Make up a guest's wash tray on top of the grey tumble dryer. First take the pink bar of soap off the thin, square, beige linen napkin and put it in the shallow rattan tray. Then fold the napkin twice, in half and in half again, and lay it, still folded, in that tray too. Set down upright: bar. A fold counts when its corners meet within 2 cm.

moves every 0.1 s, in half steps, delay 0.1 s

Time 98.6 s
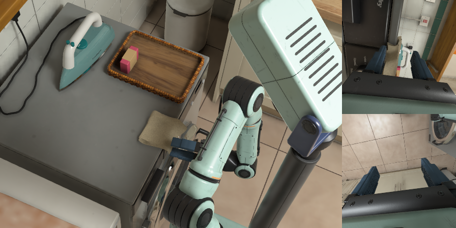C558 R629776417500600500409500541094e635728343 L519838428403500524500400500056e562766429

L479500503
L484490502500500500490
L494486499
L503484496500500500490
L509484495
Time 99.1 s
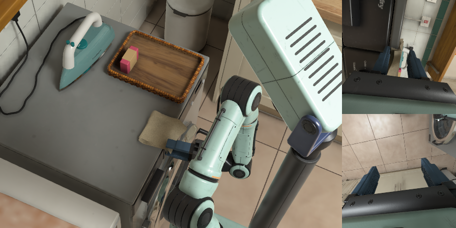C558 R629776417500600500409500541094e635728343 L515838428403500524500400500040e561766430

L509484495
hold
hold
hold
hold
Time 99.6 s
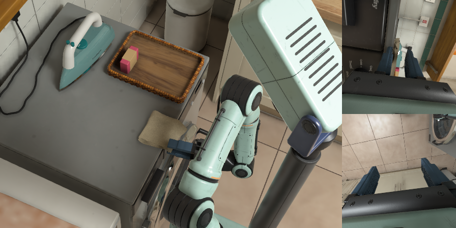C558 R629776417500600500409500541094e635728343 L517836428403500524500400500030e561763428

L500500500500500500488
L502504500
L502508500500500500488
L502512500
L500512500500500500495
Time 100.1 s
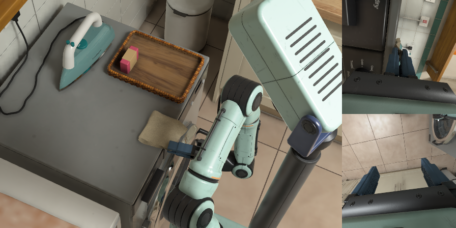C558 R629776417500600500409500541094e635728343 L517837428403500524500400500009e561764428

L502512500
L502512500
hold
hold
L500500500500500500490
